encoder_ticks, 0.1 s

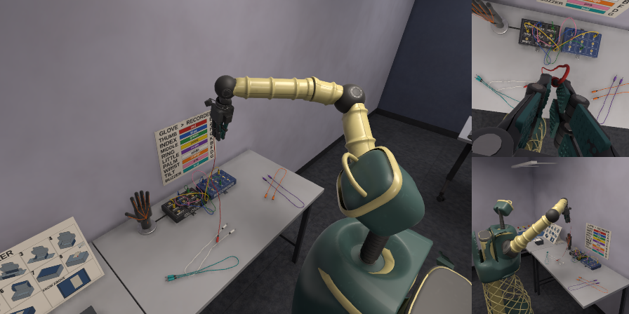R joints 138 30 64 91 -61 -85 56, 764 -104 553, 22 -2 -98, -8 -100 0, 11. Torso joints 655. Base. Camera -9 565 1152, 58 -58 -58, -70 -72 3
3618,2394,2777,3081,1357,1080,2688,11,655,0,0,2048

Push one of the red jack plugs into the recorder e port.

3597,2395,2746,3073,1329,1106,2739,1,655,0,0,2048
